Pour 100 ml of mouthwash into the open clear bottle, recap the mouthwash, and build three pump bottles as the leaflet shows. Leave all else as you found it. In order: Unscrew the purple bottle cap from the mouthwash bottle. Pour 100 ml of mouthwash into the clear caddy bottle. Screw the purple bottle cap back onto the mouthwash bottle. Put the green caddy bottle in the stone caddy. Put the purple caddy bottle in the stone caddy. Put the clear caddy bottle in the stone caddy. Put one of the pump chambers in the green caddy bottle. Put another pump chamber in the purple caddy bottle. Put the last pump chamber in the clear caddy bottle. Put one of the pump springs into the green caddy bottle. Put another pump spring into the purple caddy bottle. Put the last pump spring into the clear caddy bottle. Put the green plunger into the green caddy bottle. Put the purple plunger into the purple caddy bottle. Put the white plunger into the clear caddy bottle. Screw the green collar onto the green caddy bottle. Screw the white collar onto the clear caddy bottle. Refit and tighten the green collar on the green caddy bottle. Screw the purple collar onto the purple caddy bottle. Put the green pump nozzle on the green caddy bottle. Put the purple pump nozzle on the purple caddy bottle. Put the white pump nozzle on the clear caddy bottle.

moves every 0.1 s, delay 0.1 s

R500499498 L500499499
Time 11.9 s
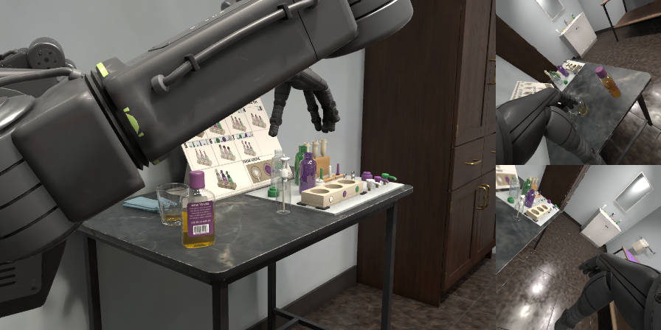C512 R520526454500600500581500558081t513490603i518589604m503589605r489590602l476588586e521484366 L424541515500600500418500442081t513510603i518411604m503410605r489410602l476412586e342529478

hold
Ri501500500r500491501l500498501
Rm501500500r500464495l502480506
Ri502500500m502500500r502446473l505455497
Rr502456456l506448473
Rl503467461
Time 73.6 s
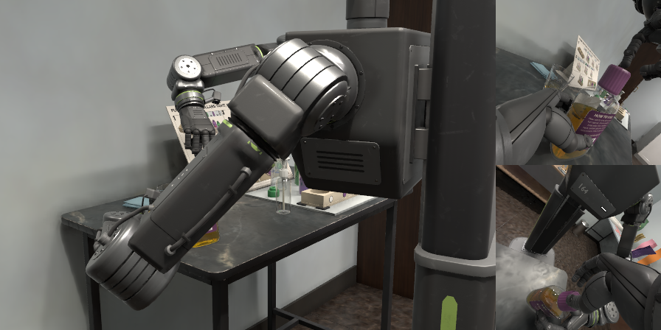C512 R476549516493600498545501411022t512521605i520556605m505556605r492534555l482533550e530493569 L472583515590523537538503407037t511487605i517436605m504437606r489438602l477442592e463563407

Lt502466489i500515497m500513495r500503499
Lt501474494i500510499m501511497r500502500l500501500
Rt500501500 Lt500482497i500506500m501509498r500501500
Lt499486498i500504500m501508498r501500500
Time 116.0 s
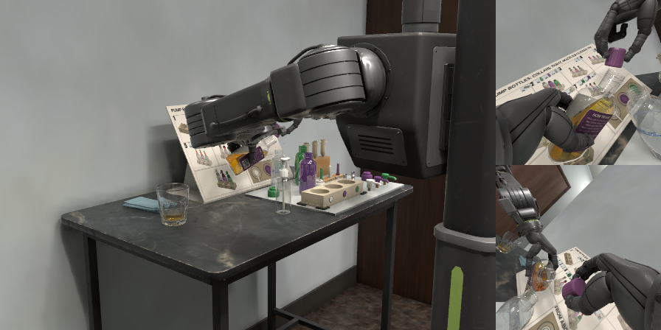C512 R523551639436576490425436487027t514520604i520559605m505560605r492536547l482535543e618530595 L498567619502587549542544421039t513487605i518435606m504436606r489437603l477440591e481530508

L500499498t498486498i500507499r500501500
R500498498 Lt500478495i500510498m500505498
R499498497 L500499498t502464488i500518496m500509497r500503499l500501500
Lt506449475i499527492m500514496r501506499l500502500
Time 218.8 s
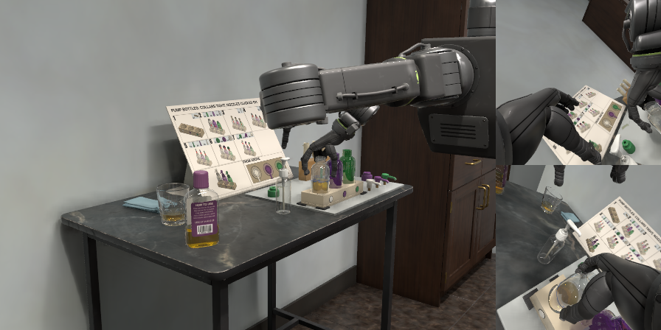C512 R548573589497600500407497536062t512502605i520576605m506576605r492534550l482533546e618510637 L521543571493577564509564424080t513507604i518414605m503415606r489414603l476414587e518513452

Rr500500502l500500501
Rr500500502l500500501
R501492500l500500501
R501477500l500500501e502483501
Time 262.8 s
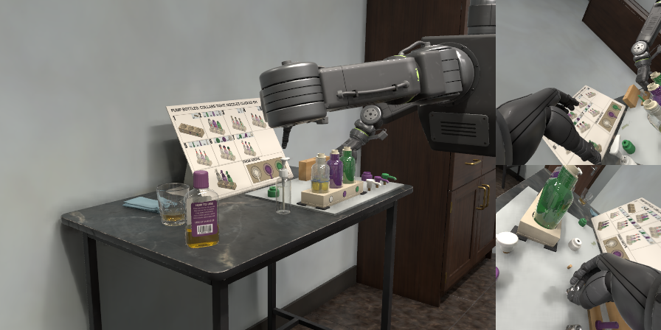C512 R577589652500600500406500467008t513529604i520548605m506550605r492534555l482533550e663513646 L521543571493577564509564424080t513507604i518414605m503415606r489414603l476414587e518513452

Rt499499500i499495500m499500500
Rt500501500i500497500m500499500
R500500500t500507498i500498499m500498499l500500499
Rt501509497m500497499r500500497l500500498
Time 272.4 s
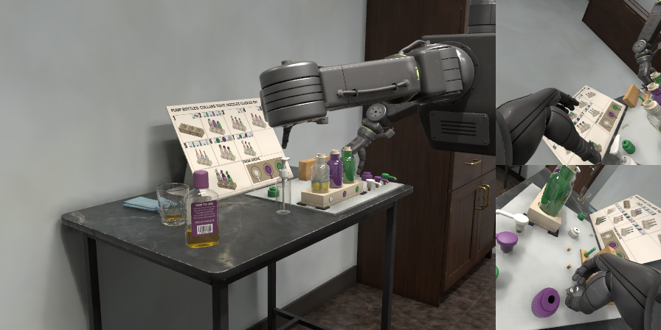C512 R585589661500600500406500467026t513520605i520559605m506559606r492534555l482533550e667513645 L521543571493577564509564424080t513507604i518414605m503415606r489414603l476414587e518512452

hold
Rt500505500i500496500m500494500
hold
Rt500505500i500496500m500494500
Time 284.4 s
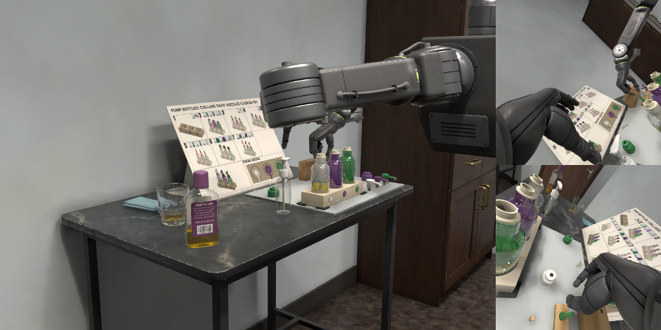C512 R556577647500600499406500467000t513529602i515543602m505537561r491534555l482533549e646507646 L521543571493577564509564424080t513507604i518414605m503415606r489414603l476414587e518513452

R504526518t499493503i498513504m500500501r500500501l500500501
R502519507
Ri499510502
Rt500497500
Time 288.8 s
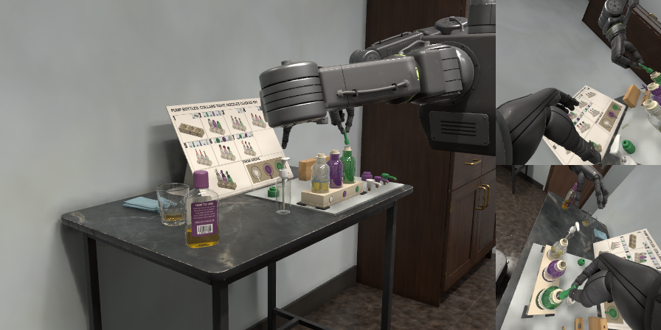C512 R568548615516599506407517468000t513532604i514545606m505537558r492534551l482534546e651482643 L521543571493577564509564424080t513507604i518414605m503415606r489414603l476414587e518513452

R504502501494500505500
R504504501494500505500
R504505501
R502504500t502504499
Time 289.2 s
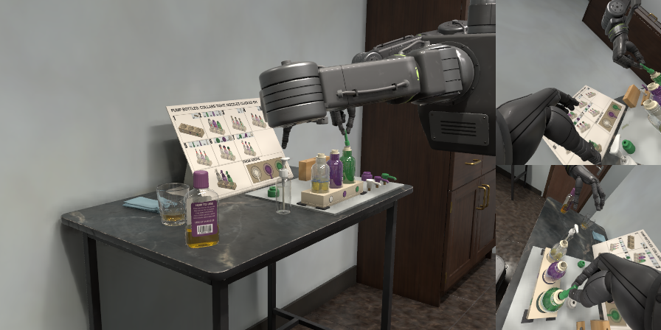C512 R569549615512599500406511467000t513532604i514545606m505537558r492534551l482534546e654485644 L521543571493577564509564424080t513507604i518414605m503415606r489414603l476414587e518513452

R502503500
R501502499
R500501499
R500501499
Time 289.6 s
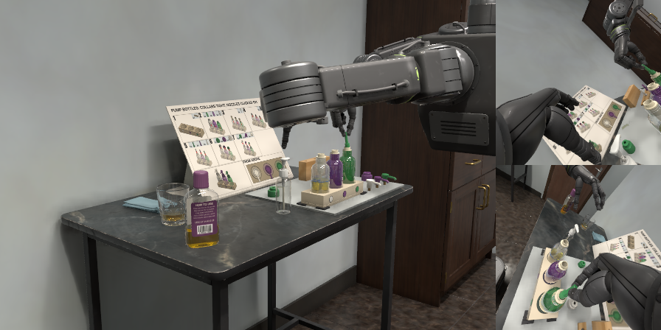C512 R569550615512599500406511467000t514532604i514545606m505537558r492534551l482534546e655486644 L521543571493577564509564424080t513507604i518414605m503415606r489414603l476414587e518513452

R500501499
R502501500499500503500
R504502500498500506500
R506503501497500509500
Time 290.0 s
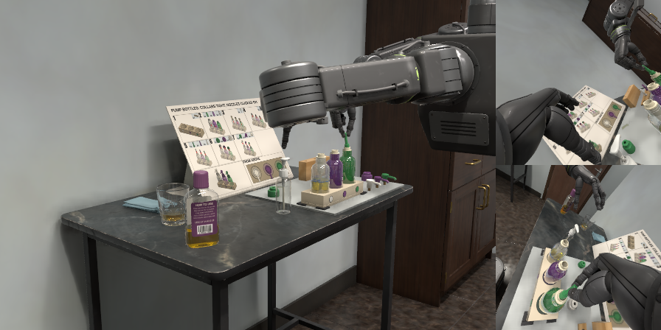C512 R569551615509600499406508467000t514532604i514545606m505537558r492534551l482534546e656487644 L521543571493577564509564424080t513507604i518414605m503415606r489414603l476414587e518513452

R507504502497500511500
R507506502497500511500
R505507501497500509500
R503509500498500506500t499504499
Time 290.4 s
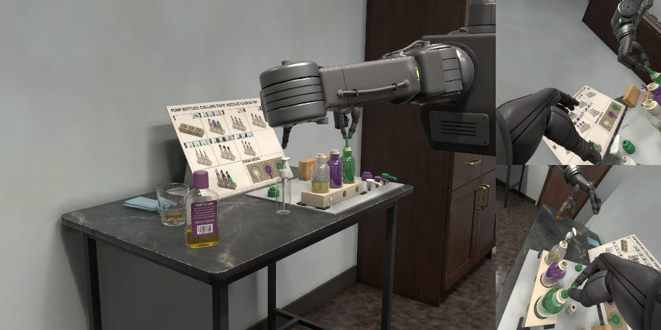C512 R570553615498600496406496467000t514532604i514545606m505537558r492534551l482534546e662491645 L521543571493577564509564424080t513507604i518414605m503415606r489414603l476414587e518513452

R502509499
R501507500
hold
hold
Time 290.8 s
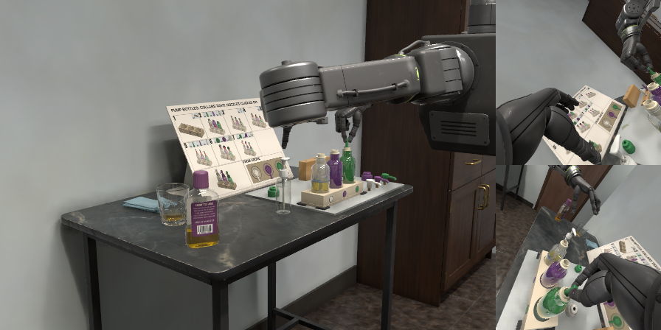C512 R570555615495600495406493467000t513532604i514545606m505537558r492534551l482534546e663493645 L521543571493577564509564424080t513507604i518414605m503415606r489414603l476414587e518513452

hold
R501501499t500502499i500497499
Rt500501500i500499500
Rt500499500i500501500
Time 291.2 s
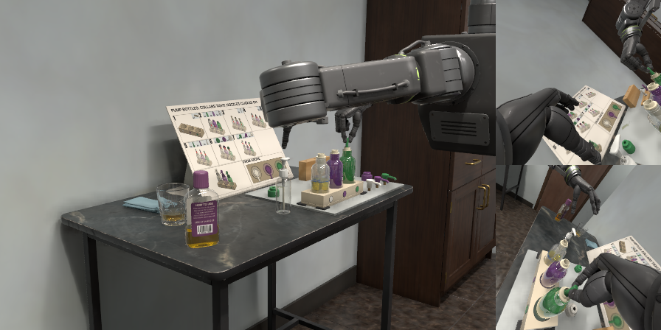C512 R570555615495600495406493467000t513531604i514546606m505537558r492534551l482534546e663493645 L521543571493577564509564424080t513507604i518414605m503415606r489414603l476414587e518513452

Rt500499500i500501500
Rt500498500i500502500
Rt500498500i500502500
Rt500491500i499510499m500500502r500500502l500500501
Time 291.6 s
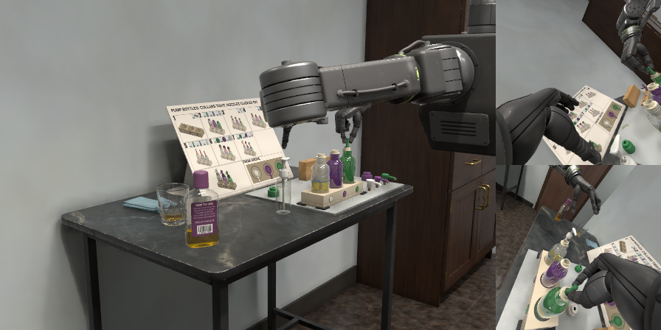C512 R570555615495600494406494467002t513528605i514549606m505537558r492534551l482534546e663493645 L521543571493577564509564424080t513507604i518414605m503415606r489414603l476414587e518513452

Rt500492500i499508499m500499503l500499502
Rt500495500
Rm500500502r500500502l501499502
Rm500500502l501499502
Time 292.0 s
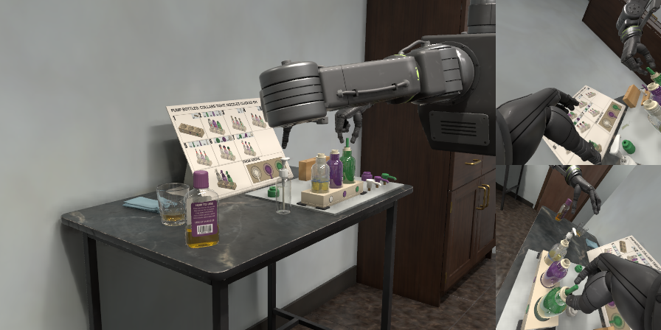C512 R570555615495600494406494467012t512522605i513556605m505536561r492534553l482533548e663493645 L521543571493577564509564424080t513507604i518414605m503415606r489414603l476414587e518513452

Rr500500502l500500501
Rm500500501l500500501
hold
R501495503
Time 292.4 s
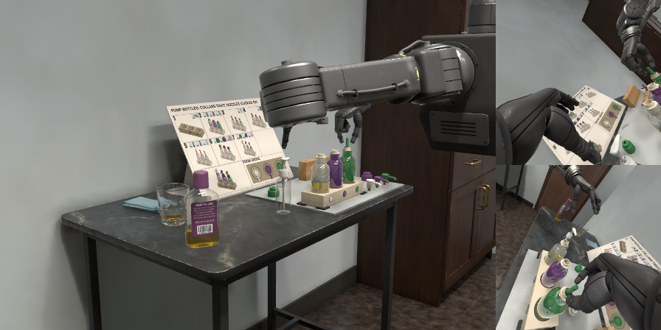C512 R570555615495600494406494467012t513522605i513557605m505536562r492534555l482533550e663493645 L521543571493577564509564424080t513507604i518414605m503415606r489414603l476414587e518513452

R502486509
R502482522
R504484538501500499500e508499498
R504495551
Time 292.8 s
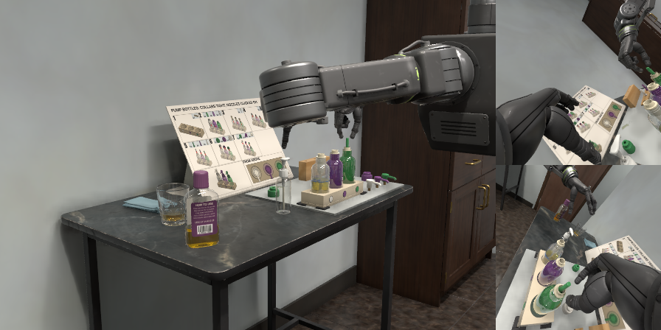C512 R571551621495600495406494467012t513522605i513557605m505536562r492534555l482533550e666493644 L521543571493577564509564424080t513507604i518414605m503415606r489414603l476414587e518513452

R505509556502500498500
R505523556
R505532555502501498500
R505537554
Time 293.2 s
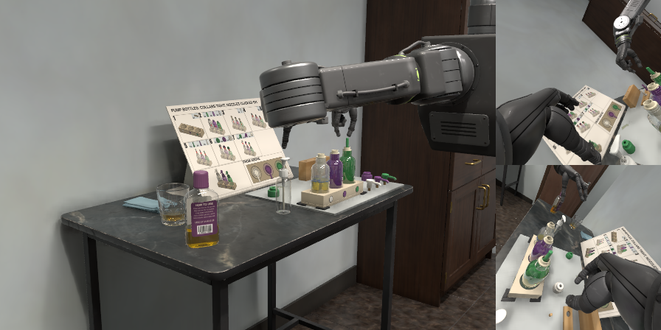C512 R572556639497600496406496467012t513522605i513557605m505536562r492534555l482533550e666497645 L521543571493577564509564424080t513507604i518414605m503415606r489414603l476414587e518513452

R505539553503500499500
R504540552503500499500
R504540551503500499500e481519503
R504539549
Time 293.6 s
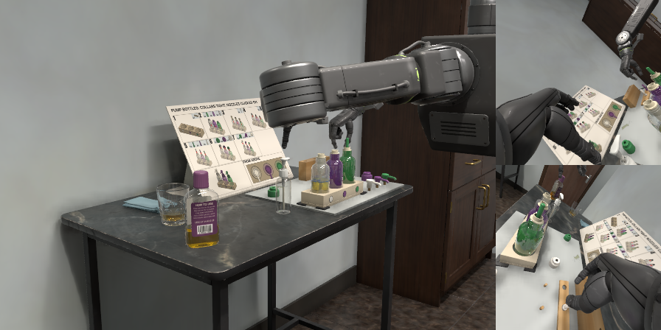C512 R573569657499600498406498467012t513522605i513557605m505536562r492534555l482533550e662504646 L521543571493577564509564424080t513507604i518414605m503415606r489414603l476414587e518513452

R504538546503501499500
R503535537
R502532522
R501525510
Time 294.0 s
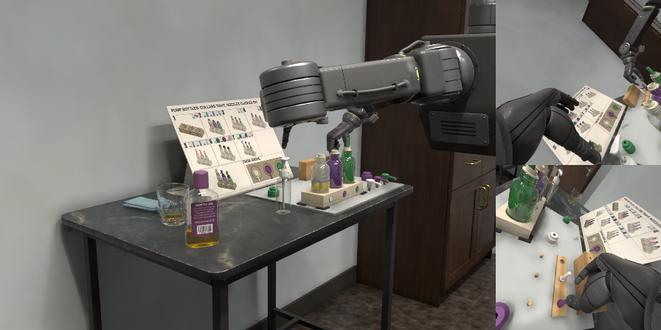C512 R573580670499600499405499467012t513522605i513557605m505536562r492534555l482533550e655511646 L521543571493577564509564424080t513507604i518414605m503415606r489414603l476414587e518513452

hold
R501507500
hold
hold
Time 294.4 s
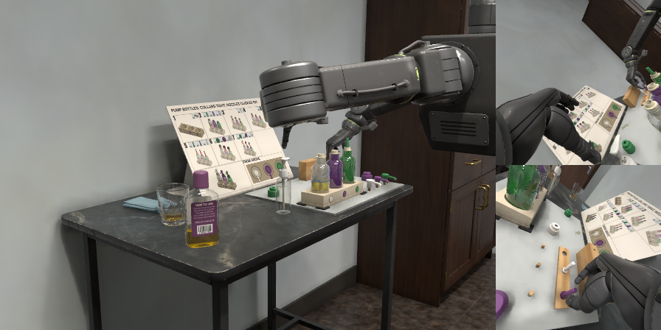C512 R573585671499600500405500468012t513522605i513557605m505536562r492534555l482533550e654513646 L521543571493577564509564424080t513507604i518414605m503415606r489414603l476414587e518513452

hold
Rt500504500i500498500
Rt500506500i500496500
Ri500496500
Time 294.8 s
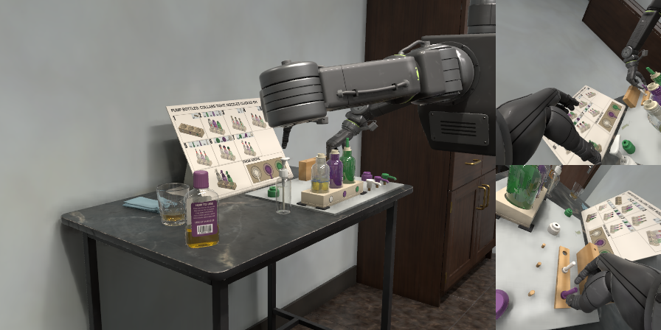C512 R573585670500600500405500468009t513525605i513555605m505536562r492534555l482533550e654513646 L521543571493577564509564424080t513507604i518414605m503415606r489414603l476414587e518513452

Rt500505500i500495500
Rt500505500i500495500
Rt500505500i501495500
Rt500505500i501495500
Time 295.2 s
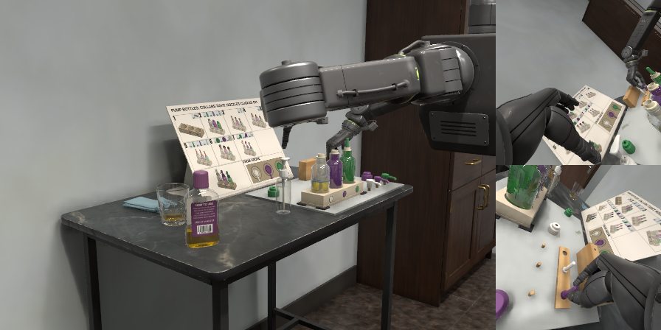C512 R573585670500600500405500468000t513530605i513550606m505536562r492534555l482533550e654513646 L521543571493577564509564424080t513507604i518414605m503415606r489414603l476414587e518513452

Rt500505500i501495500
Rt500504498i500496498
Rt501505498i501495498m500500498r500500498l500500498
hold
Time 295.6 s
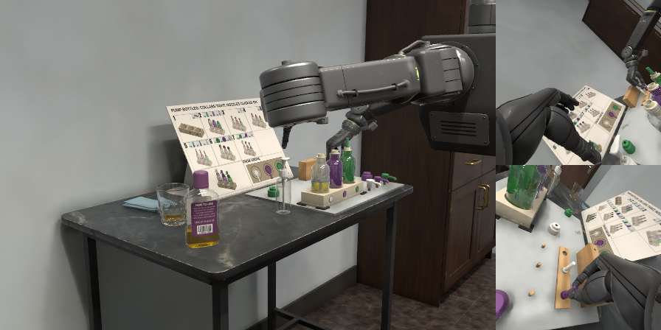C512 R573585670500600500405500468000t512531605i513548605m505536562r492534555l482533549e654513646 L521543571493577564509564424080t513507604i518414605m503415606r489414603l476414587e518513452

Ri501496499m500500497r500500497
Rl501501498
hold
R500497498m500501498r500501499l500501499
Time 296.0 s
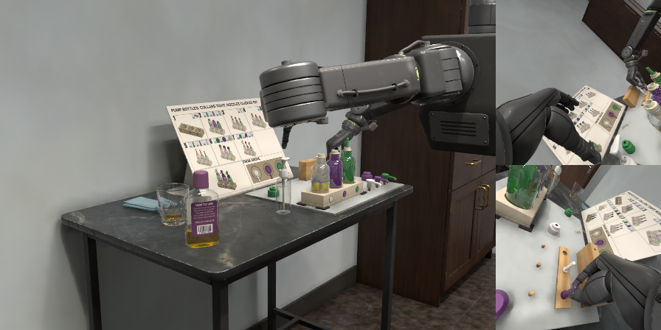C512 R573585670500600500405500468000t513532605i514549606m505536559r492534552l482534547e654513646 L521543571493577564509564424080t513507604i518414605m503415606r489414603l476414587e518513452

R498487492500500499500
R496475483
R492465468501500498500e507473501 Le499499501
R489460454501500497500e506467500
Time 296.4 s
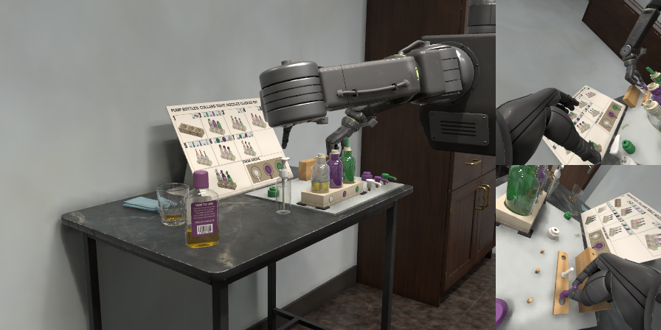C512 R572579666501600500405501468000t513532605i514549606m505537557r492535551l482534546e656509646 L521543571493577564509564424080t513507604i518414605m503415606r489414603l476414587e518512452

R487458444501500496500e503465499
R486458439501500496500e498465498
R485458438501500496500
R485458438501500496500
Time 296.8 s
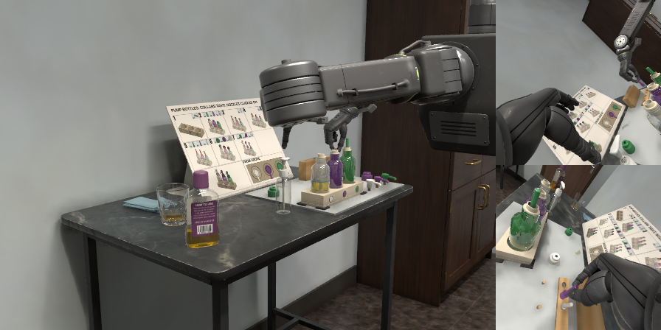C512 R568566648505600502405505468000t513532605i514549606m505537557r492535551l482534546e657498646 L521543571493577564509564424080t513507604i518414605m503415606r489414603l476414587e518512452

R485458438501499495500
R485459437501499495500e479465493
R485461436501500495500e473463490
R484465435501500496500e470464488
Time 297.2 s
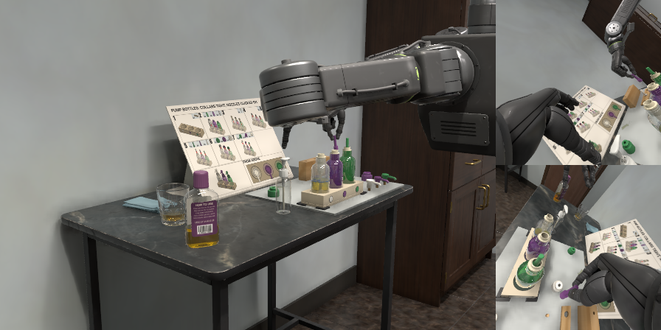C512 R563553628510599504406511468000t513532605i514549606m505537557r492535551l482534546e651486644 L521543571493577564509564424080t513507604i518414605m503415606r489414603l476414587e518512452

R484475433501500496500e464467486
R484485433500500496500e459471484
R488498444500500496500
R492506459500500497500
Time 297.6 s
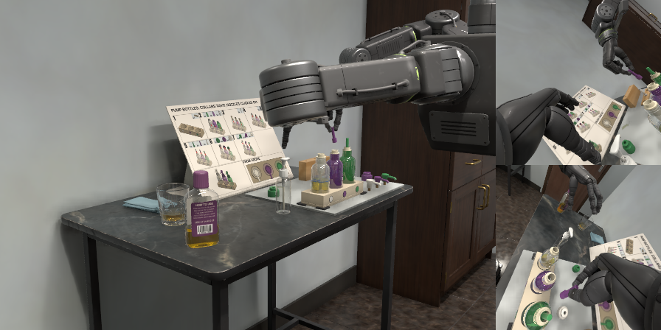C512 R558546607515599506407516468000t513532605i514549606m505537557r492535551l482534546e639476639 L521543571493577564509564424080t513507604i518414605m503415606r489414603l476414587e518512452

R496507476
hold
hold
hold
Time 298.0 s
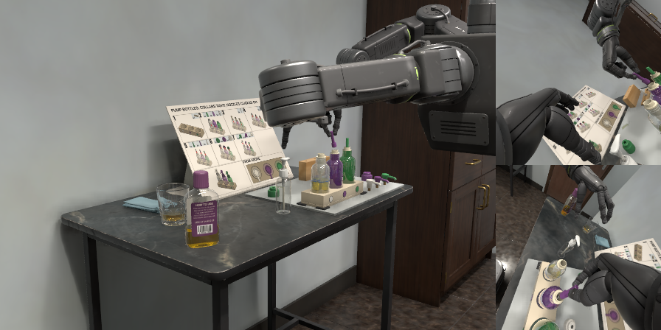C512 R557548601516598506407517468000t513532605i514549606m505537557r492535551l482534546e635475637 L521543571493577564509564424080t513507604i518414605m503415606r489414603l476414587e518512452

R501500500
hold
hold
hold
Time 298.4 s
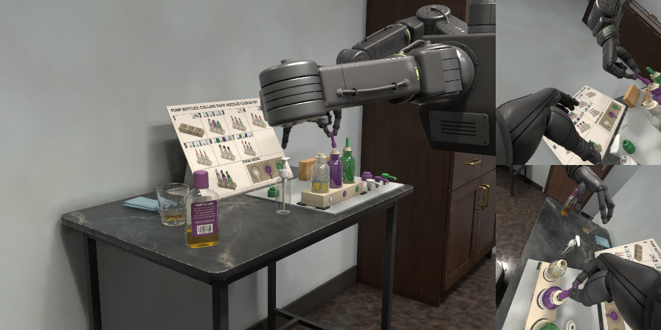C512 R557548601516599506407517468000t513532605i514549606m505537557r492535551l482534546e635475637 L521543571493577564509564424080t513507604i518414605m503415606r489414603l476414587e518512452

hold
R502500501t502504498r500500499
hold
hold
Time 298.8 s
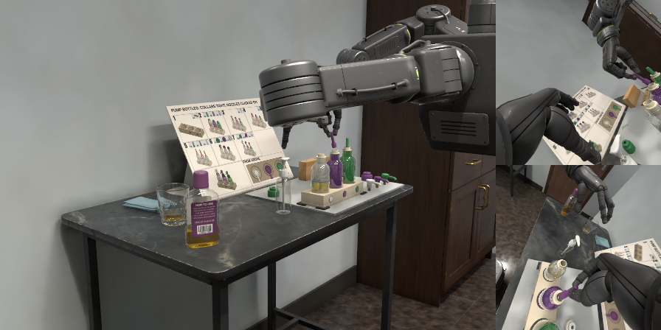C512 R557548602516599506407517468000t514532604i514549606m505537557r492535551l482534546e635475637 L521543571493577564509564424080t513507604i518414605m503415606r489414603l476414587e518512452

R501500500
hold
hold
R503501500498500505500
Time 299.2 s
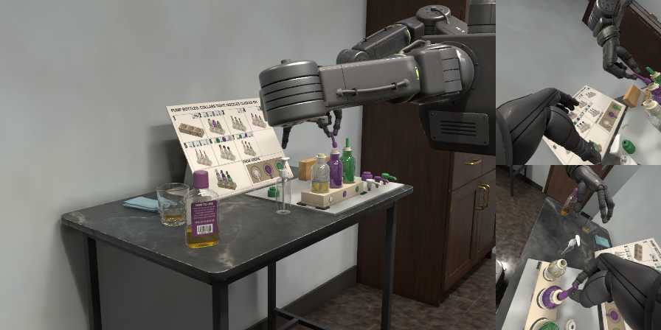C512 R557549602516599506407517468000t514532604i514549606m505537557r492535551l482534546e635475637 L521543571493577564509564424080t513507604i518414605m503415606r489414603l476414587e518512452

R505502502496500509500
R506504502496500508500
R505505502497500505500
R503505501
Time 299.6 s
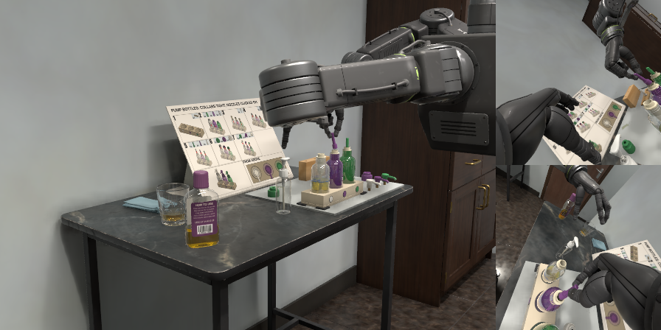C512 R558550602509600502406509468000t514532604i514549606m505537557r492535551l482534546e639477639 L521543571493577564509564424080t513507604i518414605m503415606r489414603l476414587e518512452

hold
R501502499
R501501499t500504499
R500501499
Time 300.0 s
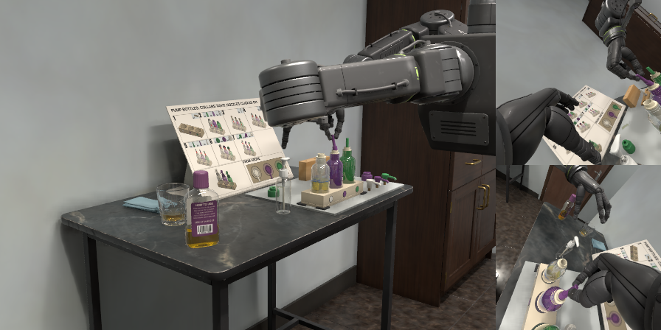C512 R558551602508600501406508467000t514532604i514549606m505537557r492535551l482534546e639478640 L521543571493577564509564424080t513507604i518414605m503415606r489414603l476414587e518512452

R500501500500500501500
R502501500499500503500
R504502501498500506500
R506502501497500509500
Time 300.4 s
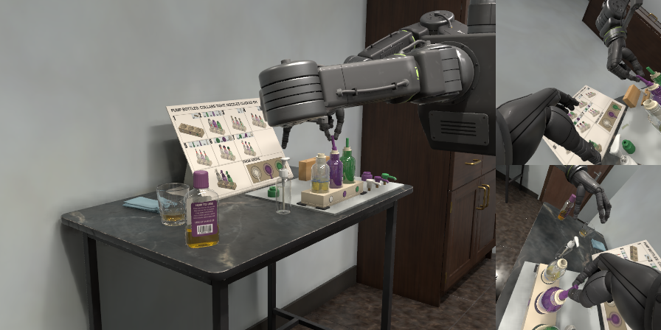C512 R558551602506600500406505467000t514531604i514548606m505537557r492535551l482534546e640479640 L521543571493577564509564424080t513507604i518414605m503415606r489414603l476414587e518512452

R507504501496500511500
R507506501496500511500e521519509
R506507501497500509500e517521508
R504509500498500506500
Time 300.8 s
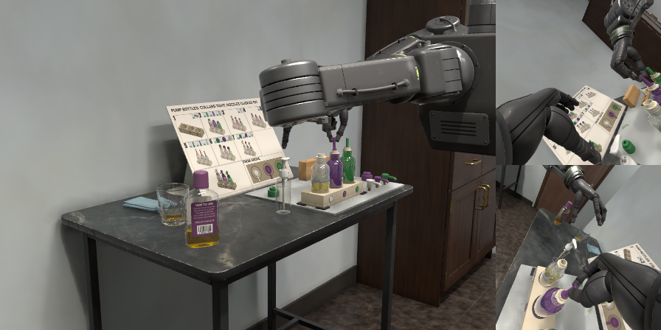C512 R559553603494600496406493467000t514531604i514548606m505537557r492535551l482534546e646484643 L521543571493577564509564424080t513507604i518414605m503415606r489414603l476414587e518512452

R502509500
R501507500
hold
hold
